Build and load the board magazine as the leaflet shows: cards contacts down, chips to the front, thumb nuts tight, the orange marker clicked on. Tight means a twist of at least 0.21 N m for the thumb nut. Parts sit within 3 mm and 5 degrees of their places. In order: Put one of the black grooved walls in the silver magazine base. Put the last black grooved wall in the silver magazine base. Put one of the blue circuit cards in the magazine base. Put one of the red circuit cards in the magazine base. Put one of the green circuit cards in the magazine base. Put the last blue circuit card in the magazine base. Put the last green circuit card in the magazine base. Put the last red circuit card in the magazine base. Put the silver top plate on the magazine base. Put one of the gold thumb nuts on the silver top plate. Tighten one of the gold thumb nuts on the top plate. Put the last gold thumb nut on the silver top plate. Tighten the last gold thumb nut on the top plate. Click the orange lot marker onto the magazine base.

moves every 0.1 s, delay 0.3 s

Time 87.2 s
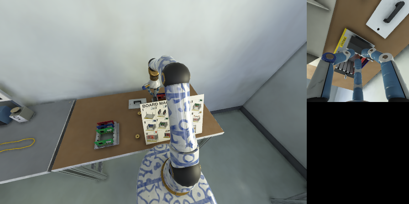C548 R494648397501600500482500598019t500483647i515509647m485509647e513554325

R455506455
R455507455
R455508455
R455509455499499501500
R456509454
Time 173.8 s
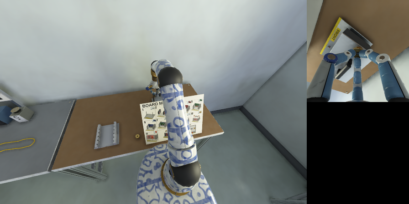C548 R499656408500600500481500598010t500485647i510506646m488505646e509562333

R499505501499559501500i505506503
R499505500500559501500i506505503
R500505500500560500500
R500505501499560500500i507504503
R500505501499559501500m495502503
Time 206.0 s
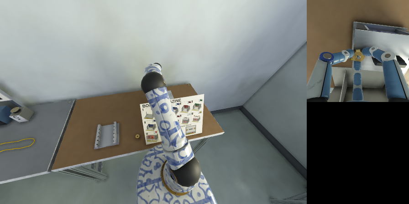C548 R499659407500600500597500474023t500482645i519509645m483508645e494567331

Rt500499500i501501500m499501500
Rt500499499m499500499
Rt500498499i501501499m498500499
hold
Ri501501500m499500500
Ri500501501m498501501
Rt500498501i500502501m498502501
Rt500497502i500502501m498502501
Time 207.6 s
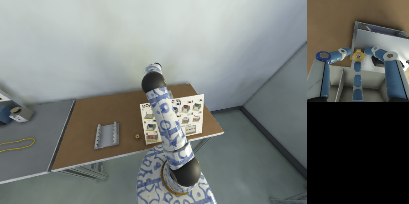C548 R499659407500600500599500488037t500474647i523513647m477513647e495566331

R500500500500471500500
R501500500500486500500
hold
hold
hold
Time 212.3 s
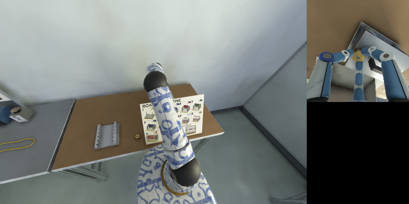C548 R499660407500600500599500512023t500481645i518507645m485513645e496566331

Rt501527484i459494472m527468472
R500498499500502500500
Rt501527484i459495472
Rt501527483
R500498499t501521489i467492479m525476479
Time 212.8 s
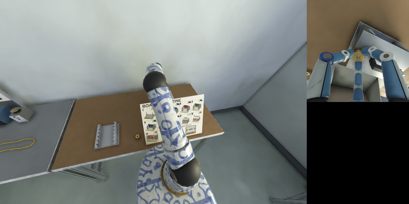C548 R499660407500600500600500506023t500481645i518507645m483511645e496566331

Rt500508496i493492496m508492495
Rt500495502i528498515m491514507
Rt500488504i532504515m485517509
hold
Rt500495500i523507509m494510503
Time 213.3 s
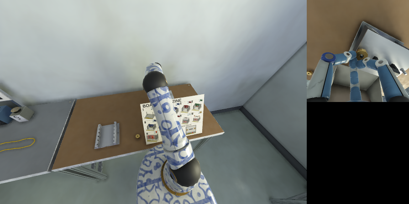C548 R499659407500600500600500505007t500487643i494508635m491494638e496566331

Ri523509509
Ri527511510
Ri530512511
Rt500499501i532512511m500501500
R500504502i531511509
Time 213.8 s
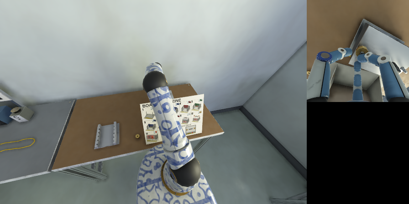C548 R499659406500600500600500504021t500477645i503507638m478512646e496566331

Ri532510509
Ri534511509
Ri536511509
Ri537511508
R500505502i535509507
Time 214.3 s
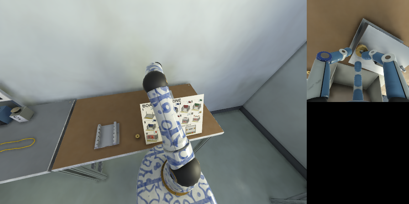C548 R499658407500600500600500504028t500476646i512512641m478513646e496565331

R500497502i535509506
R500487501499498500500t500497500i534510504m497501500
R498478496500491500500t500493500i500502499m495503500
R494476489500483500500i482497497m495503500
R486487479500475499500t500495500i478495497m496502500
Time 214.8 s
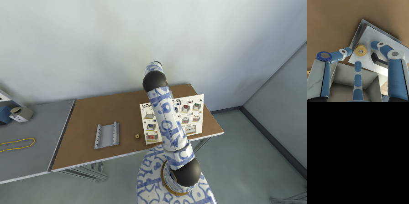C548 R499656407500600500600500504050t500476646i546519650m478513646e496565330

R477498470500470499500i485496498
R468505462500468499500
R461508458499468499500
R457511456499469499500
R455513455499469499500
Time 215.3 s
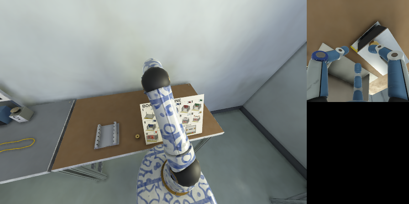C548 R492649397501600501590499543049t500468646i530517647m473516646e496557322

R456513454499468499500
R458513454499468499500
R462512453499469499500
R467512453499469499500
R477512452499468499500
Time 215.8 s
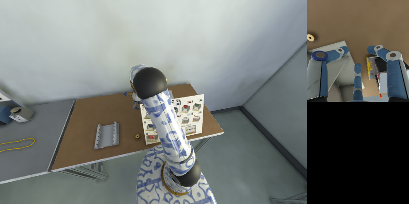C548 R469656373503600501551498586048t500468646i528516647m472516646e492549309

R487511450499468499500
R499511449498468499500
R509511450498469499500
R516512457498471499500
R518513466498475499500
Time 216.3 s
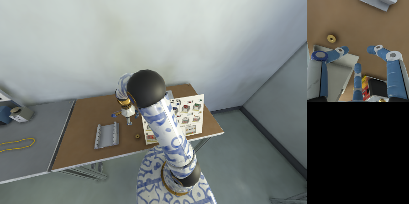C548 R456662347504600502494498600048t500468646i528516647m472516646e490545299

R515512478499481499500
R510509488499487500500
R505505495499493500500
hold
hold
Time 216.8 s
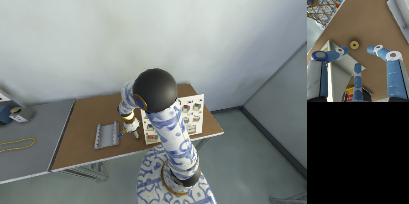C548 R464668329505600502450501587048t500468646i528516647m472516646e495540293

hold
hold
R500500500
R500501500
hold
R500501500
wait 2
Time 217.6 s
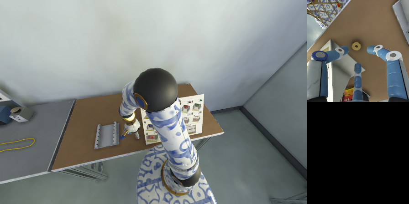C548 R464669328505600501447502585048t500468646i528516647m472516646e495540293

R503508500
R505516500
R505523501500500499500
R503526501
R502524501
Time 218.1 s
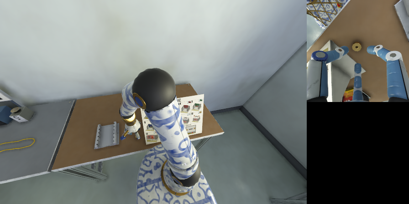C548 R465672328505600501447502585048t500468646i528516647m472516646e494541294

R501518500
R501510500
hold
hold
hold
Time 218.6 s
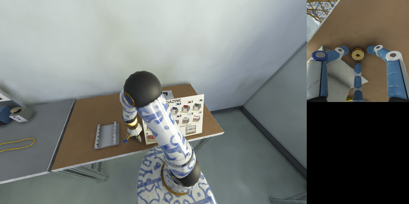C548 R466683328506600501447502585048t500468646i528516647m472516646e487547300

hold
R499499499500500501500t500502500i497499500m502499500
Rt500504500i495498500m504498500
Ri495498500
Rt500504500i496497500m504498500
Rt500504500i496497500m504498500
Rt500504500i496497500m504498500
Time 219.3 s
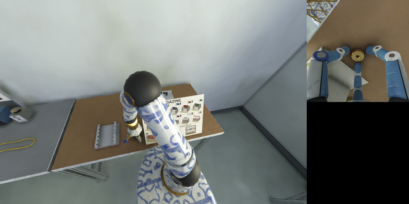C548 R466683328505600501447502585042t500471646i525515647m474515646e487547301

Rt500504500i495497500m504498500
Rt500504500i495497500m504497500
Rt500504500i495497500m504497500
Rt500504500i499500499m501499500
Rt500502499i495497497m505497498
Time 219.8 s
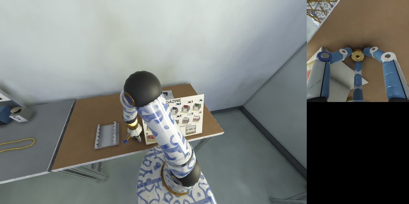C548 R466683328505600501447502585030t500477646i519511647m480512646e487547301

Rt500508496i487493493m512493494
Rt500514493i480488489m520489489
Rt500515493i479488489m520489489
Ri480489489m520489489
hold
hold
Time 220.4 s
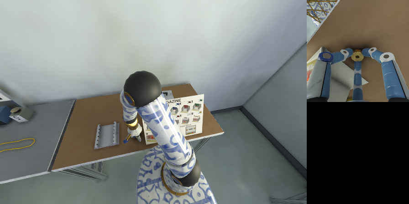C548 R466683328505600501447502585025t500479646i516509646m482510646e487547301

R497490499
R493480500500498500500
R489475507500492500500
R485477519499485500500
R484486538499480500500
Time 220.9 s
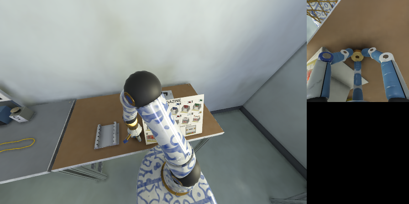C548 R466682328505600501447502585024t500479646i516509646m482510646e488546300

R485495553499478501500
R491498561499479501500
R498494562499479501500e502518532
R507488560500479501500
R516484557500480501500
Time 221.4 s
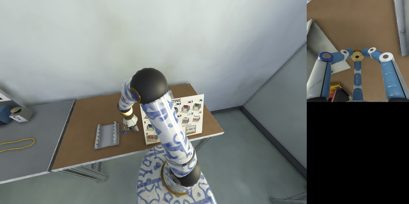C548 R458673343504600501426502567024t500479646i516509646m482510646e491547305

R526479553500481501500
R533475547500481501500
R539473541501481501500
R544473536501482500500
R548473531500483500500
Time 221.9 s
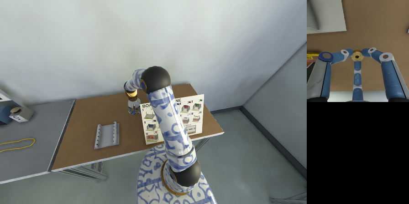C548 R464667373503600500407503535024t500479646i516509646m482510646e497554319

R550474528500483500500
R552476526500483500500
R554479524500483500500
R556482523500482501500
R556485523500482501500
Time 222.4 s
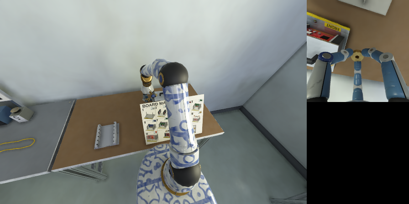C548 R487653392502600500400502503024t500479646i516509646m482510646e512553324

R557490523500480500500
R556496523500478500500
R548502520500478500500
R538506516500478500500
R523508511501482500500
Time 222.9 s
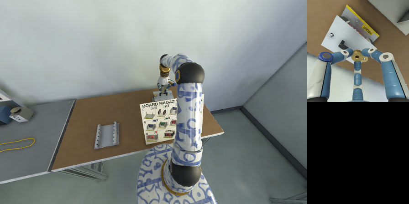C548 R517644405500600500405500470024t500479646i516509646m482510646e527556328

R512507506501487500500
R505504502501493500500i481490489m521490488
hold
hold
hold
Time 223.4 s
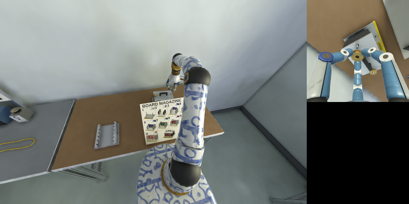C548 R534647412499600500421499439024t500479646i516509646m482510646e536563333

hold
R498507500
R497515500
R497519501500500499500
R498517501
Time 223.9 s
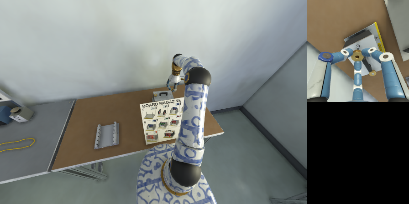C548 R534647413499600500422500437024t500479646i516509646m482510646e537563333

R498513500
R499510499
R500506500
hold
hold
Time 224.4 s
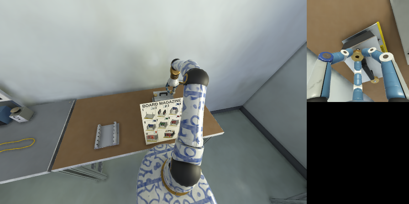C548 R533656413500600500422500437024t500479646i516509646m482510646e536566335

hold
R500502500
R500504500
R500504500
R500503500500502500500m519489489
R500503500499512500500
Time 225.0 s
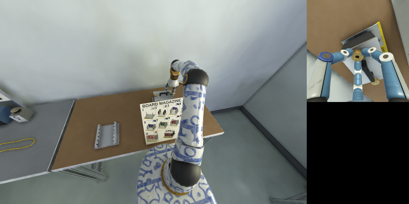C548 R533657413500600500422500437024t500479646i516509646m482510646e536566336

R499502500499524500500
R499502500500538500500
R499502500500549500500
R499502501500554500500
R499502501499551500500
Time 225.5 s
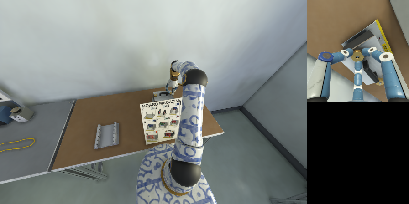C548 R533658413500600500412500452024t500480645i517508646m483511646e535567336

R499502500500533501500i479492489
R499502500500513501500
hold
hold
Rt500511495i485493492m514491493
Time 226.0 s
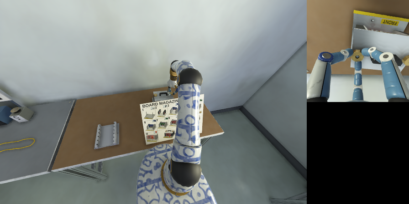C548 R533658413500600500405500531024t500479646i517508646m483511645e530566336

Rt500504499i495498498m505497498
Rt500499500i501500500m500501500
Rt500499500i501501500m499501500
Rt500499500i501501500m499501500
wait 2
R500495501
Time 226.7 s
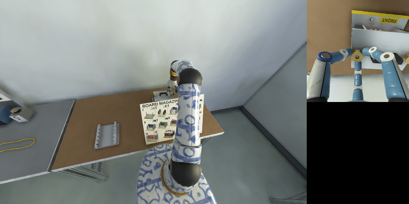C548 R533659413500600500406500533028t500477646i518510647m481512646e530566336

R500489501t500500499
R500487501
R500490500t500499500i497499500m501499501
R501494500t500498501i495498500m503498501
Rt500498501
Ri496498500m504497500
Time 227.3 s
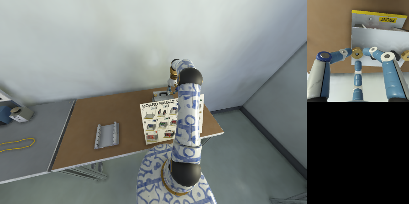C548 R533655413500600500406500533029t500477645i519510647m481512646e530565336

Ri497498500m505497500
Rt500503499i496497498m505497498
Rt500510496i488493493m511493493
Rt500504500i500500501m501499500
Rt500506502i503502502
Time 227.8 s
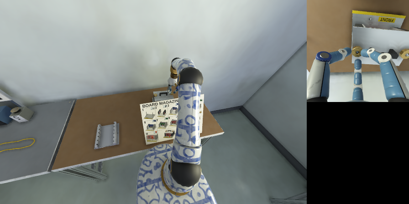C548 R533654413500600500406500533023t500475646i513508647m485509647e530565335

Rt500499501i500500501m500500501
Rt500508497i490494494m511494494
Rt500503500i502501501m499501501
Rt500503499i499500499m502499499
Rt500506498i493497496m508496496
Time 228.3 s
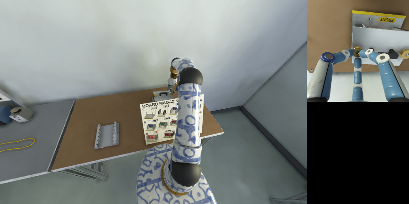C548 R533654413500600500406500533013t500482646i511506646m489506646e530565335

R500501500t500498501i503502501m497502501
R500504500t500498502i506503503m494504503
R500507500500504500500
R500505500500523500500
R499503500500543500500t500500501
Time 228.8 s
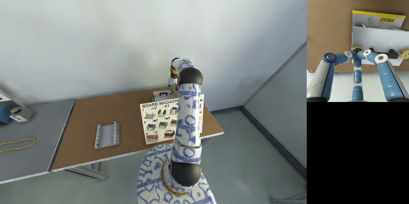C548 R533654413500600500406500533001t500489644i507503644m494503643e530565336

R499503500499553500500i501502501
R499503500499555500500
R498503500499555500500i502502501m498500501
R498504500500556500500t500499501
R498504500500556500500i502502501
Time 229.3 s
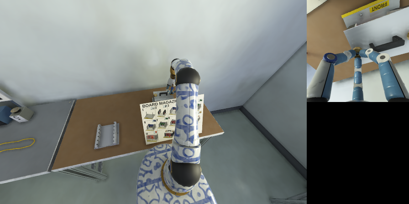C548 R533655413500600500434500575011t500486646i512506646m489507646e527565336

R499504500500556501500
R499504500499555501500t500498501i502502501
R498504500499556500500
R498504500499556500500i502502501m498499501
R498504500500556501500t500497501
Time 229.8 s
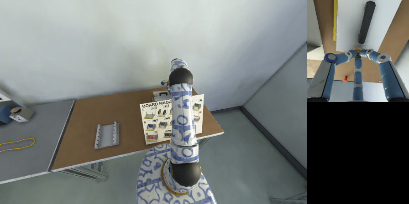C548 R533655413500600500529500596012t500487646i512507646m488508646e521566337

R498504500500555501500e485505502
R498504500499555500500t500500499m498497501
R498504500499556500500t500501499
R498504500499556501500i502500501m498496501
R498505500499556501500
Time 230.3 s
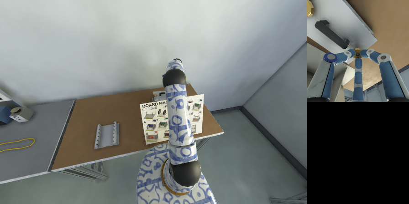C548 R533655413500600500597500526014t500484647i512508647m488509646e514568337

R497505500499556500500m497496501
R498505499499556500500i501500501
R498505499499555501500i500500501
R498505499499555501500i499501501
R498505500499552501500i498502501
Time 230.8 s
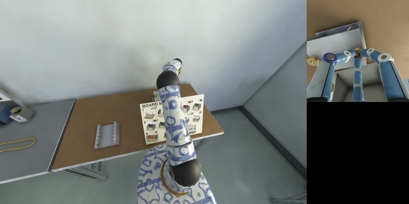C548 R533655413501600500573500431014t500485646i514507647m488507647e508571339

R497505500499534500500i497502501m498501501
Rm498502500
R497505500500502501500i496503500m499503500
Ri495503500m499503500
Ri495504500m501502500
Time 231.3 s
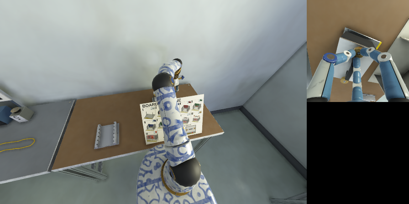C548 R533655413501600500493500400014t500485646i515506647m487504647e504573339

hold
Ri495503500m502500500
R498504500i495503500m501500500
R499501499
R501498498500496501500
